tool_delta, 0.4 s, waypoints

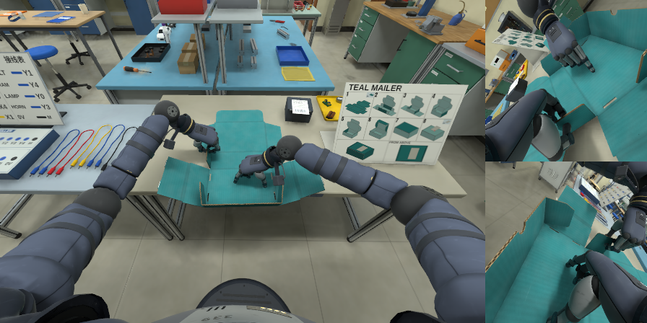R 24 571 372, -2 100 1, -98 -3 20, 68, tips 15 -12 122, 19 98 126, 6 44 75, -10 40 66, -22 39 60. L -128 532 488, 0 99 16, -100 -1 1, 0, tips 18 -36 107, 19 -49 108, 6 -47 66, -10 -42 56, -22 -42 51. Base. Head 2 50. Camera 586, 0 77 64, 100 0 0

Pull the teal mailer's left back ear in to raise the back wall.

R502497516503501500496t501504500i502499500m500500500l500500500 L547499486500468500501t503478484i505519482m500502497r499498499l500500500
